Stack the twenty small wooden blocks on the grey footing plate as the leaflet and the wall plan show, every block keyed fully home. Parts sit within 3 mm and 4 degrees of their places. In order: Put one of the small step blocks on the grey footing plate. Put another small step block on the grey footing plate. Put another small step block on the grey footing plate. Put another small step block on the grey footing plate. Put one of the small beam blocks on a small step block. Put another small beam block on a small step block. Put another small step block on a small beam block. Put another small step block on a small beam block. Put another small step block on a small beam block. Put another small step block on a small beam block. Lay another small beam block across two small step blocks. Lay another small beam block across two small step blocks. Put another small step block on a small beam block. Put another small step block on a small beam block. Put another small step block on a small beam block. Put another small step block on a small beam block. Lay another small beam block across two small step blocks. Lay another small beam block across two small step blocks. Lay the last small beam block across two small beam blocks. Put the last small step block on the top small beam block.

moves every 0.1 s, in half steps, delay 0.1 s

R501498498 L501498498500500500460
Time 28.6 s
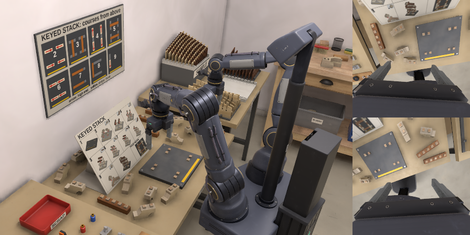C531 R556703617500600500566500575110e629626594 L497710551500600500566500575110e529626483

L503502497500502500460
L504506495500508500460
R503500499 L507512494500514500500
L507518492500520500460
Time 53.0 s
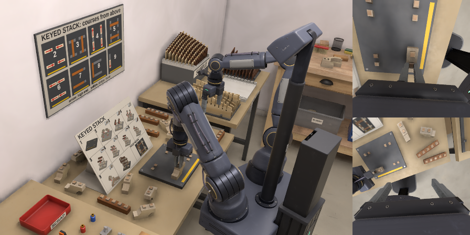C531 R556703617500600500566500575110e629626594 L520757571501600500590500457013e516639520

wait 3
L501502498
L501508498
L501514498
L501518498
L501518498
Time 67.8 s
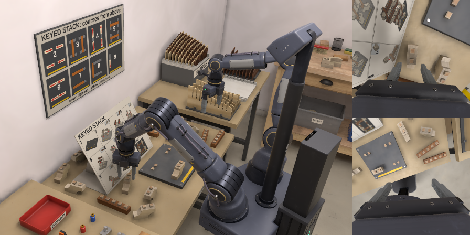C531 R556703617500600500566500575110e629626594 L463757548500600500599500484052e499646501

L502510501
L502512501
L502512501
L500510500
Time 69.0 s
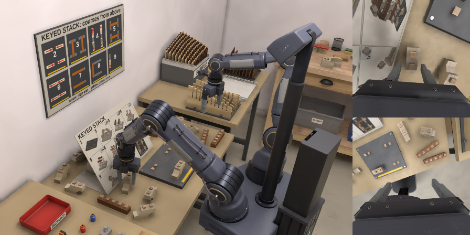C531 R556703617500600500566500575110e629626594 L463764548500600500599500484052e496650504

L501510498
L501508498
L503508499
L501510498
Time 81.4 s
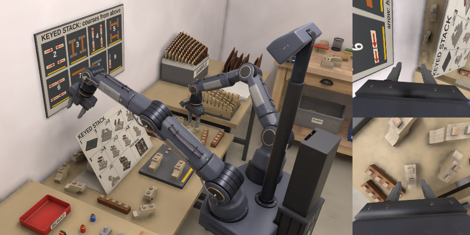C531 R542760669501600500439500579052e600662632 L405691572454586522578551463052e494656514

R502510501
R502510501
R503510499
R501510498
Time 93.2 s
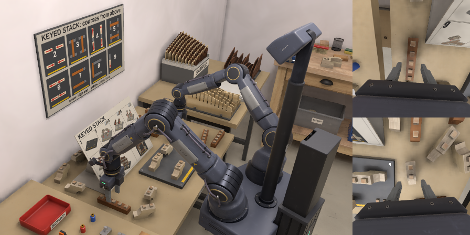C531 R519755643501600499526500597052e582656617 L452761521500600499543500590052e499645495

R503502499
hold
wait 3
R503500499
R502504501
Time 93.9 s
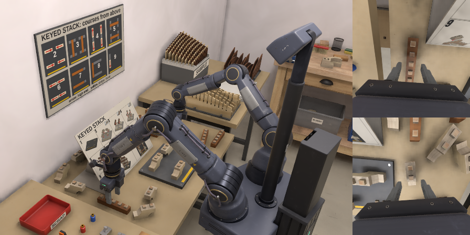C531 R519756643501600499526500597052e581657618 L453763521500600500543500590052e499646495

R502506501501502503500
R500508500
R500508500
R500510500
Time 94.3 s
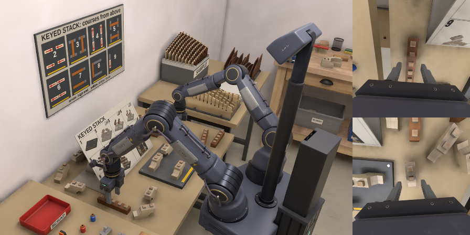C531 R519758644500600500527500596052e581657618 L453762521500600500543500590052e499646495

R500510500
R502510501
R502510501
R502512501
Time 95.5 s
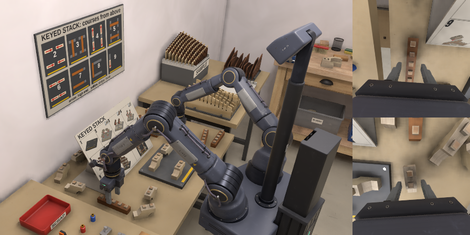C531 R518765644500600500527500596052e578662619 L453762521500600500543500590052e499646495

R503510499
R500510500
R500510500
R503510499
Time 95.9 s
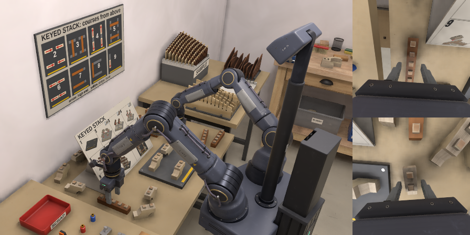C531 R518768644500600500527500596052e577663620 L453762521500600500543500590052e499646495

R503510499
R503506499
R503502499
R503500499
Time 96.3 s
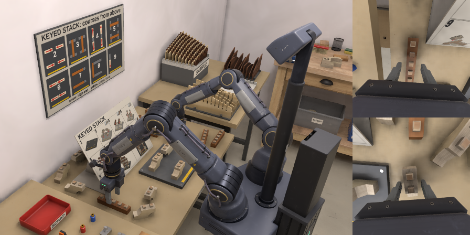C531 R518770644500600500527500596052e577664620 L453762521500600500543500590052e499646495

hold
hold
R503500499500500500460
R503500499500500500460
R502498501500500500460
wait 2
R503500499502500501460
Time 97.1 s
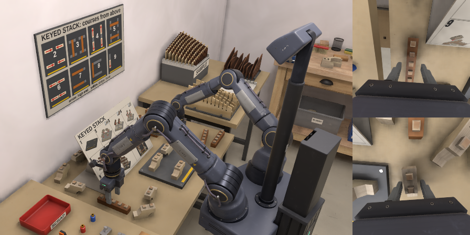C531 R518770644500600500527500596048e577664620 L453762521500600500543500590052e499646495

hold
hold
hold
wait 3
R503486499
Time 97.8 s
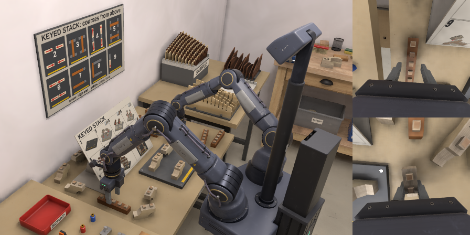C531 R518770644500600501527499596029e577664620 L453763521500600500543500590052e499646495

R503470497
R501452496499498502500
R502440494500494500500
R508448484500484500500
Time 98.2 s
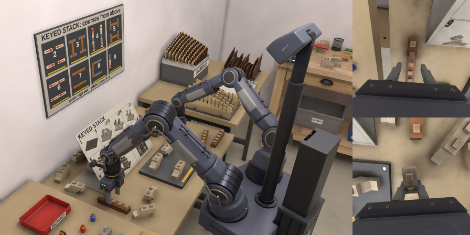C531 R518764643499600501526500596029e579661619 L452763521500600500543500590052e499646495

R514460469500472500500
R517480464500466500500
R515492463500464500500
R513498462498466499500
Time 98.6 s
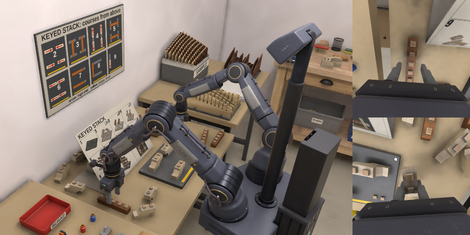C531 R521756638499600501508499600029e583654617 L453762521500600500543500590052e499646495

R513498462500466500500
R513496462500466500500
R515496461500464500500e514492503
R515498463500466500500
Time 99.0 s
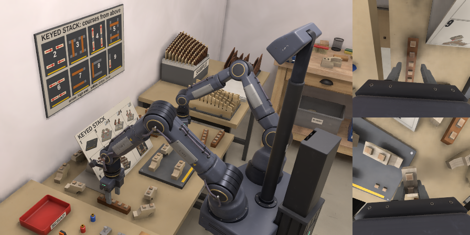C531 R523756630499600500481500598029e586651615 L452762521500600500543500590052e499646495

R515498463500466500500
R515498463500464500500
R517498464499466502500
R517500462499466502500
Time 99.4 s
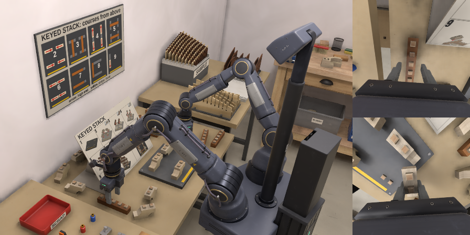C531 R526756622499600500459499591029e588649615 L453762521500600500543500590052e499645495

R517500464500466500500
R515498463498466499500
R515496463498466499500
R517498464500466500500
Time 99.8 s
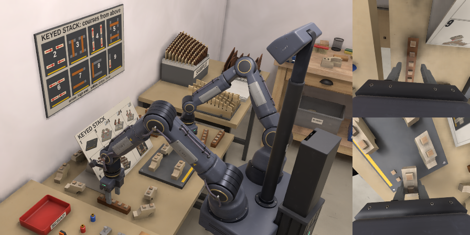C531 R529756614499600500436499577029e590647615 L453762521500600500543500590052e499646495

R517498462502466501500
R515498463500468500500
R513500467500470500500
R513512473500476500500
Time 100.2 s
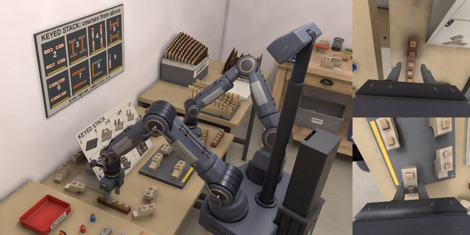C531 R532756605499600500417499556029e592645614 L453762521500600500543500590052e499646495

R508520480500482500500
R504522489
R503516497
R504508500499500502500
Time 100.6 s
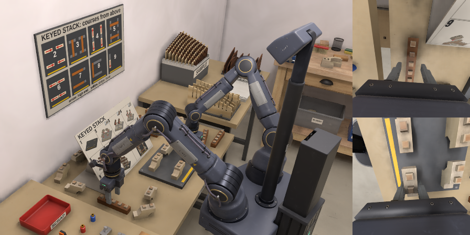C531 R534759601499600500410500544029e589647614 L453762521500600500543500590052e499646495

hold
hold
R502498501
hold
hold
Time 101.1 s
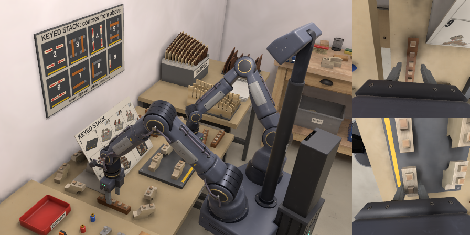C531 R534761601499600499410499544029e589647614 L453763521500600500543500590052e499646495

R502500501
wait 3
R504500500
R504506500503498499500
R504508500
R503506499501500498500
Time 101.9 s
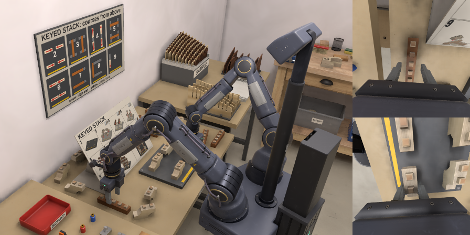C531 R534761601499600500410499544029e589647614 L453762521500600500543500590052e499646495

R502504501
R502504501
R502504501
R503504499
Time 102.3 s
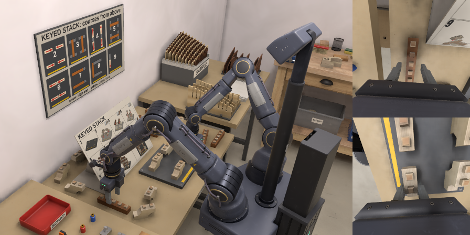C531 R534763601500600500410500543029e588648614 L452763521500600500543500590052e499646495

R503504499
R503504499
R502506501
R502506501
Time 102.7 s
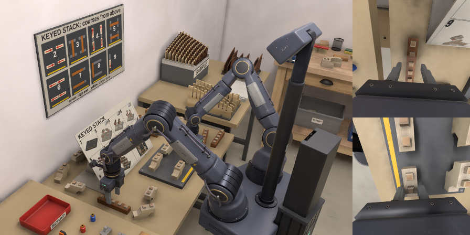C531 R534764601500600500410500543029e587649614 L452763521500600500543500590052e499646495

R502504501
R503504499
R503504499
R502502501
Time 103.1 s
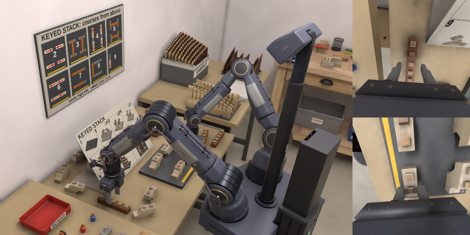C531 R534765601500600500410500543029e586649614 L452763521500600500543500590052e499646495

R502504501
R502506501
R502498501
hold
hold
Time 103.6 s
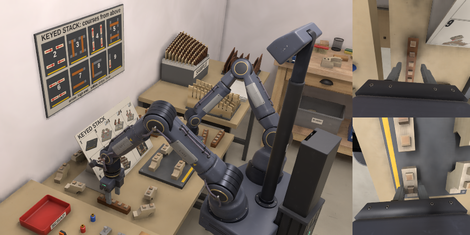C531 R534766601500600500410500543029e586650614 L452763521500600500543500590052e499646495

hold
hold
hold
R502500501500500500523
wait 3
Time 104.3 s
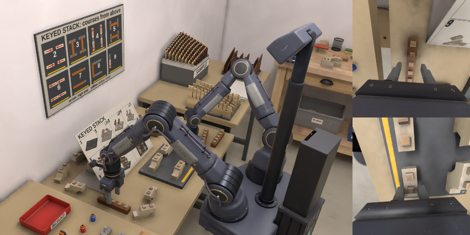C531 R534766601500600500410500543037e586650614 L453762521500600500543500590052e499645495

hold
hold
R503498499
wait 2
R503488499
R503476499
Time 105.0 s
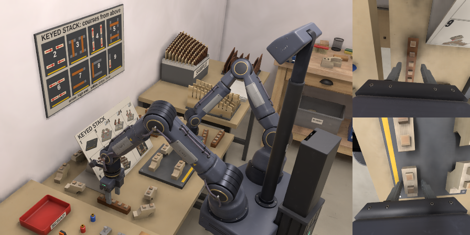C531 R534766601500600500410500543052e586650614 L453763521500600500543500590052e499646495

R502462501
R501448503
R513448522500498500500
R526458549500494500500
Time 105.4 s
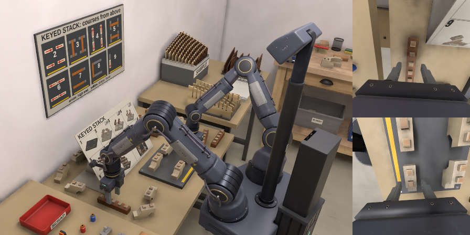C531 R534759601500600500410500543052e590646613 L452763521500600500543500590052e499646495

R533476569500492500500
R536494579500490500500
R537504579500490500500
R540504583500490500500
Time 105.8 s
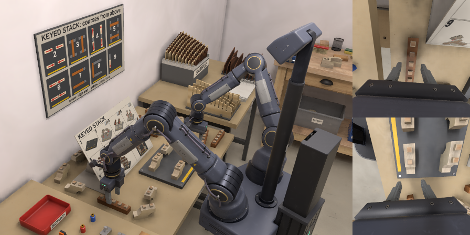C531 R540752614500600500407500538052e601644617 L453762521500600500543500590052e499646495

R539502580500490500500
R539502582502490501500
R539502582502490501500
R539500580500490500500
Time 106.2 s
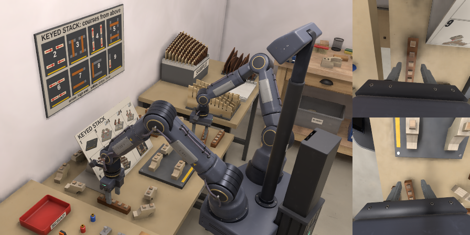C531 R549753633500600500405500530052e609646622 L453762521500600500543500590052e499646495

R537504575500492500500
R534512567500492500500
R524524548503494499500
R511534526503496499500
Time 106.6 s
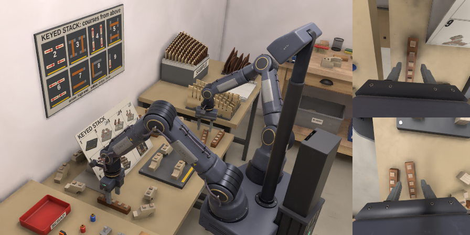C531 R557755649500600500403500524052e615649626 L453762521500600500543500590052e499646495

R505532510
R503524503
R502512501
hold
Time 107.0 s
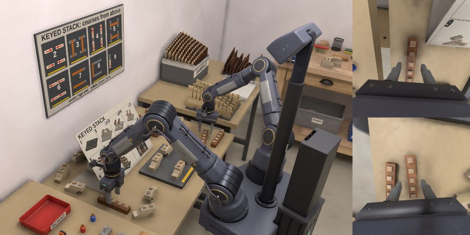C531 R558761653500600500402500522052e614653629 L453762521500600500543500590052e499646495

R501498498
hold
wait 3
L501504498
L501508498
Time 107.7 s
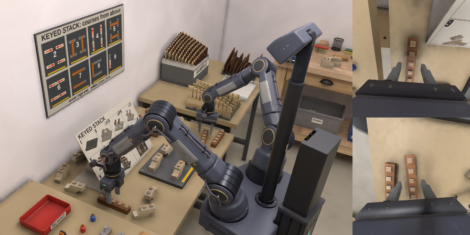C531 R558762653500600501402500522052e614653630 L453762521500600500543500590052e499646495

L503508497
L503508497
L503508497
L501510498
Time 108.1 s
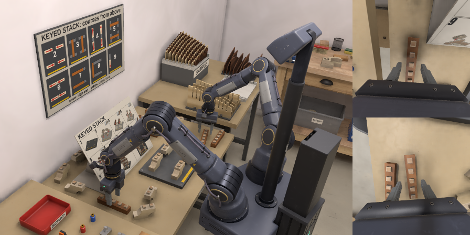C531 R558762653500600501402500522052e614653630 L453765520500600500543500590052e498646495

L501510498
L501508498
L503510499
L503510499
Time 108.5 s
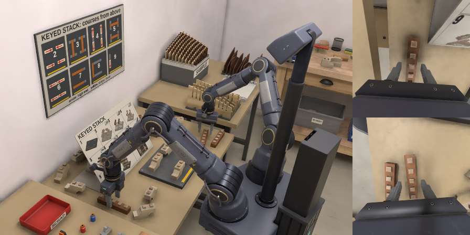C531 R558762653500600501402500522052e614653630 L453767520500600500543500590052e497648495

L501510498
L501508498
L501508498
L503510499
